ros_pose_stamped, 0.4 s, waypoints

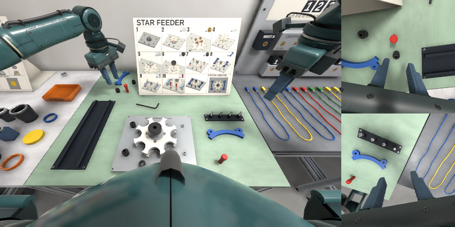R 373 -289 161, 1 1 -100, 58 -82 0, 49. L 568 254 75, 0 -1 -100, -93 36 0, 35. Base. Head 0 49. Camera 108 0 371, 66 0 -75, 0 -100 0
right_pose: {position: {x: 0.3730, y: -0.2888, z: 0.1613}, orientation: {x: -0.953, y: -0.302, z: -0.008, w: 0.002}}
right_gripper: {position: 0.0491}
left_pose: {position: {x: 0.5685, y: 0.2541, z: 0.0752}, orientation: {x: 0.566, y: -0.824, z: 0.002, w: 0.003}}
left_gripper: {position: 0.0350}
base: {forward: 0.0000, left: 0.0000, turn_left: 0.000}
head: {pan: 0.001, tilt: 0.850}

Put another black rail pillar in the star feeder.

right_pose: {position: {x: 0.3730, y: -0.2889, z: 0.1613}, orientation: {x: -0.953, y: -0.302, z: -0.008, w: 0.002}}
left_pose: {position: {x: 0.5723, y: 0.2554, z: 0.0598}, orientation: {x: 0.572, y: -0.820, z: 0.002, w: 0.001}}
base: {forward: -0.0001, left: -0.0002, turn_left: 0.000}
head: {pan: -0.001, tilt: 0.848}
